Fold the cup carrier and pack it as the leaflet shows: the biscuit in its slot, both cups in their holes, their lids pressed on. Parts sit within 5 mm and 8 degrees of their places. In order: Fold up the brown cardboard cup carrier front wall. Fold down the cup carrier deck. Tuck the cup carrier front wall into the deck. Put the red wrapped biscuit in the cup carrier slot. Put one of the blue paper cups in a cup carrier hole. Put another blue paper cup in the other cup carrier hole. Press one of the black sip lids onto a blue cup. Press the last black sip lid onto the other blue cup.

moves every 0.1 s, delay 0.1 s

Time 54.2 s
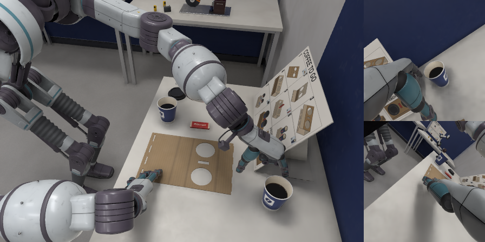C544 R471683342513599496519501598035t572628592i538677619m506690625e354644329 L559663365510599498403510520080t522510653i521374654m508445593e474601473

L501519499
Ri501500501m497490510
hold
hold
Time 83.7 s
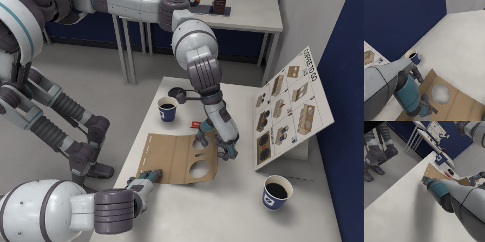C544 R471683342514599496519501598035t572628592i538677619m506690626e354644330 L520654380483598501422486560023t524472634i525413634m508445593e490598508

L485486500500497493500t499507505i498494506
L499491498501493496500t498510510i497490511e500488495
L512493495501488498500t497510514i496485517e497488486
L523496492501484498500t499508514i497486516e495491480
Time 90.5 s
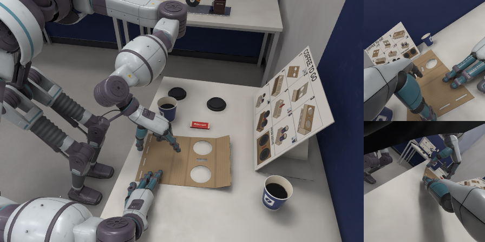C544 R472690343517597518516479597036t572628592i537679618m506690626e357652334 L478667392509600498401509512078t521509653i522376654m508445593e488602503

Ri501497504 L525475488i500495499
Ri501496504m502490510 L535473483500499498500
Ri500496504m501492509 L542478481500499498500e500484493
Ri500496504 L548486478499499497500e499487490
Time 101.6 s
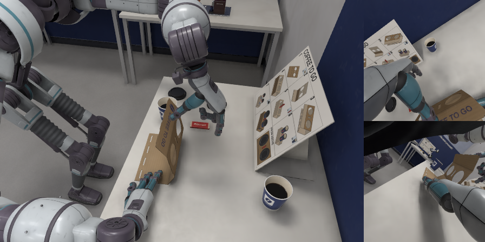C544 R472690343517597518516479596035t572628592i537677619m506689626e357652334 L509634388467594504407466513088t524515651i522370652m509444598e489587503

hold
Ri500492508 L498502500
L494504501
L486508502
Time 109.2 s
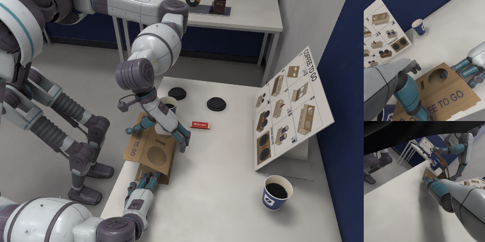C544 R472690343517597518516479596035t572628592i538677619m506690626e357652334 L476659392469595504406469514119t521535639i529352642m506353644e489602507

L490503501501500508500t499502499i501500500e499505501
L488504502t500503498i500499499m500499500
L490503501500500502500i500498498m500498498
L491503501t501503497i500495495m500495495
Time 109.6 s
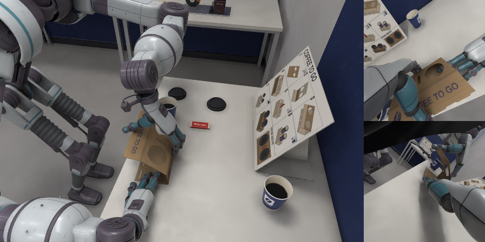C544 R472690343517597518516479596035t572628592i538677619m506690625e357652334 L471660393461592505409460513119t521534640i530353643m506353644e489604508

Ri500491509 L491504500t501506493i500491492m500495494
L493504500t501507493i500489490m500493493
Lt500504495m500491491
Li500497497m500492492
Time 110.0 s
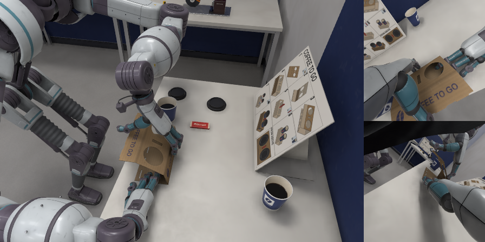C544 R472690343517597518516479596035t572628592i538677619m506690626e357652334 L468661394460592505409460513119t522541633i530343633m506345636e489606507

Ri500491510 Lm500494494
Li500502502m500499500
Ri500492510 L500504499500500496500t500499500i500501500m500500501
L499509499499500489500t500497502i500502501m500503502
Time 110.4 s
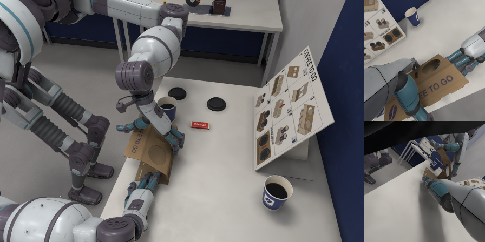C544 R472690343517597518516479596035t572628592i538677620m506690626e357652334 L468661394460592505409460513119t521542632i530342632m506338630e489606507

Ri500491509m500497504 L498513499498500485500t500496503i500502501m500503502
L499514500497500483500
Ri500487512 L502511500498500485500e500493495
Ri501493506 L505507499499500489500i500502502e500492495
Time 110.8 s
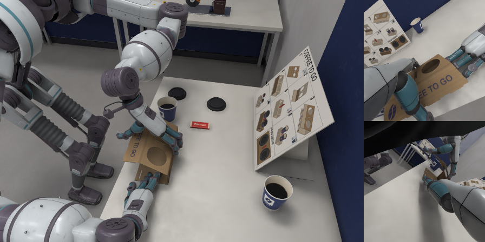C544 R472689343517597519516478596034t572628592i537676622m506688627e357652334 L468666393481598502403481514119t521539634i530343633m506342632e489605506

Ri501494505 L507504498499500491500t500498501e500493496
R501509499i502495504m501499501 L507504499499500492500m500501501
Ri502495504 L506503499499500492500t500498501
Ri501495503m501499500 L507502499499500493500i500501500
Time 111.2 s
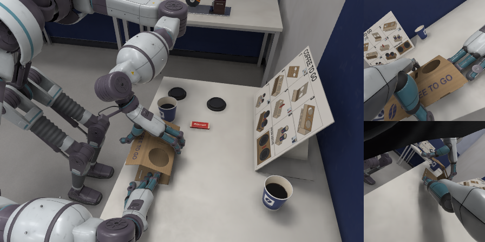C544 R472689343517597519516478596033t572628592i537675622m506688628e357652334 L471668393494600500401494514119t521538635i530345634m506342633e489602504

Rm501500500 L507501499499500494500
Ri501495502 L507501499500500494500t500499501i500501500e499504499
Rm500499501 L507500499500500495500e499506499
Ri501496503 L507499499
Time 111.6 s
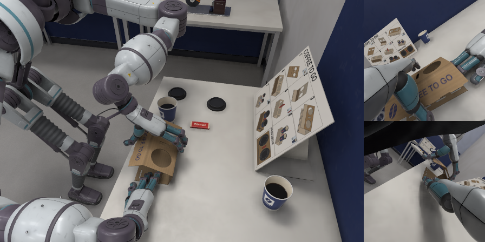C544 R472690343517597518516479596036t572628592i538677618m507691625e357652334 L474668393503600499401503514119t522537635i530346634m506343633e488601503

Ri501498502m500497503 L507499499500500499500t500499501i500500501m500501501
Ri501494508 L507499498500500499500
Rm500496505 L507499498t500499501
Ri501492509 L507498498500500501500t500498501i500501501m500501501
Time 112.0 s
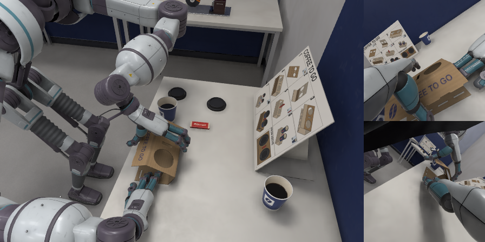C544 R472690343517597517517480597037t572628592i538678617m507691623e357652334 L477667392505600499401505514119t522536636i530346635m506343634e488602504

Ri501492509m500495505 L506498499500500502500
Ri501494507m500495505 L506498499500500502500t500498501i500501501m500501501
L505499499500500502500
Ri501494507m500495506
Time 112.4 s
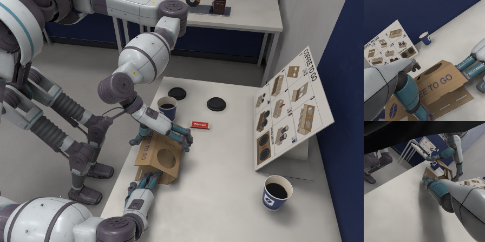C544 R472690343517597518516480597036t572628592i538678618m506690625e357652334 L479666392503600499401503514119t522535637i530347636m506344635e489602504

Ri501492509 L502501499t500499501i500501500
hold
Lt500499501
hold
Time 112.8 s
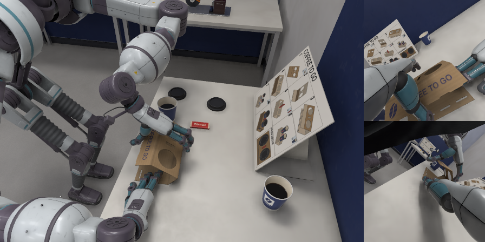C544 R472690343517597518516479596035t572628592i538677619m506690625e357652334 L479666392502600499401502514119t522534637i530348636m506345635e489602505

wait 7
Rm500496506
hold
hold
Ri500493509
Rm500496504
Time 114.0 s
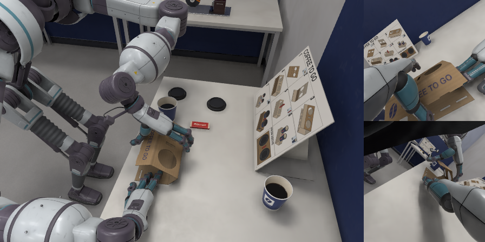C544 R472690343517597518516479596035t572628592i538677619m506689627e357652334 L479666392502600499401502514119t522534637i530348636m506345635e489602505

Rm500495505
Rm500497503
Ri501493507
Ri501495506
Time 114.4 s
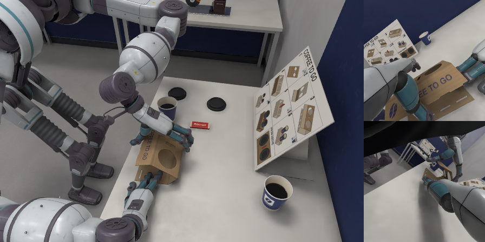C544 R472689343517597519516478596034t572628592i537676622m506688629e357652334 L479666392502600499401502514119t522534637i530348636m506345635e489602505

Ri501495505m500498501
Rm500499500
Ri501496503m501499500
Ri501495504m501499499
Rm501499498
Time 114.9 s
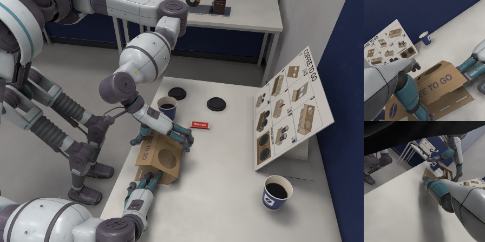C544 R472690343517597519516478596034t572628592i537677620m506689628e357652334 L479666392502600499401502514119t522534637i530348636m506345635e489602505

Rm500500498
Ri501493507m500498500
Rm500501497
hold
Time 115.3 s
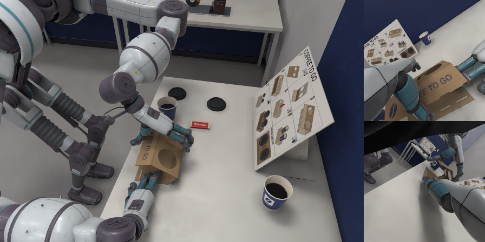C544 R472690343517597518516479597036t572628592i538678618m506690623e357652334 L479666392502600499401502514119t521534637i530348636m506345635e489602505

Ri501494507m501498503
Rm500499504
Rm500501502
Ri501492509m500499503
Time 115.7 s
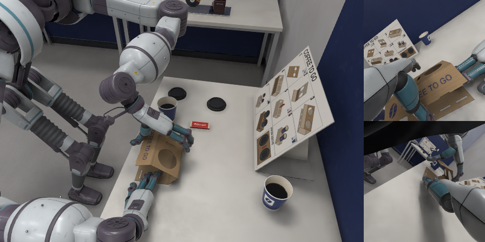C544 R472690342516597518516480597036t572628592i538679617m506691623e357652334 L479666392502600499401502514119t521534637i530348636m506345635e489602505

hold
Ri501492510m500497504
Ri501491510m500497504
Rm500497504
hold
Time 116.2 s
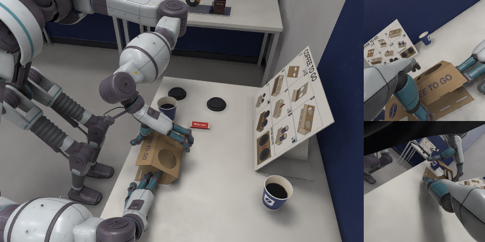C544 R472690343517597518516479596036t572628592i538678619m506691625e357652334 L479666392502600499401502514119t521534637i530348636m506345635e489602505

Rm500498502
Rm500499501
L503501499500500502500t500501499i500499500
Rm500497503 L507502498501500504500t500504497i500497499m500499500
Ri501491509 L513503498501500508500t500505496i500496498
L517504498501500511500t500504497e502503507
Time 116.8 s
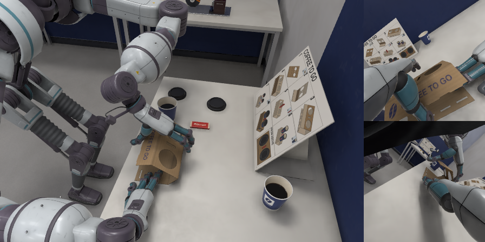C544 R472690343517597518516479596036t572628592i538678619m506690625e357652334 L480666392500600500401500514119t521536636i530347636m506344635e489602505

Rm500497503 L520505498501500512500t501503498e501503506
L520505497502500511500
L519506497501500508500
L517507497500500506500
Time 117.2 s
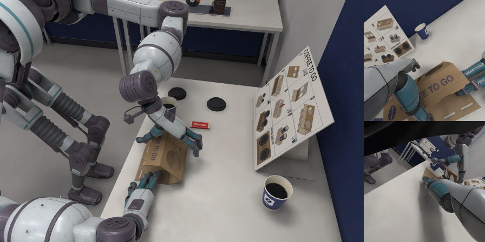C544 R472690343517597518516479596035t572628592i538677619m506690625e357652334 L487667391484599502402484514119t522542632i530344634m506344635e489604507

L515508498500500504500t499499501
Rm500497504 L514508498t499498501
L512508498500500501500
L511508498
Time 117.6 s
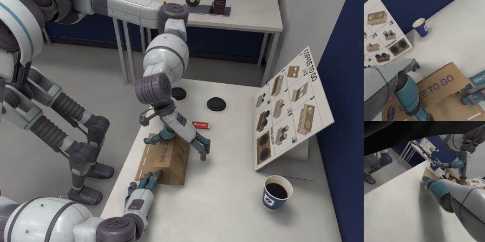C544 R472690343517597518516479596035t572628592i538677619m506690625e357652334 L492670390477597503404477514119t522542632i530344634m506344635e489606508

L509507498500500499500t499498501
L507506498
hold
Lt500498501
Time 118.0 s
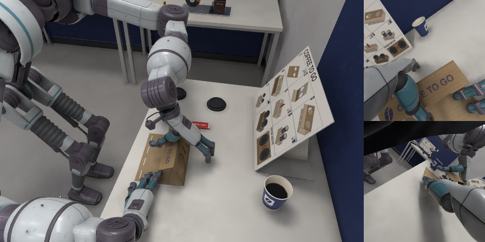C544 R472690343517597518516479596035t572628592i538677619m506690626e357652334 L496672390478597503404477514119t521541633i530344634m506344635e488607507

Rm501497504
hold
Ri500492509m501497503
Rm500498502
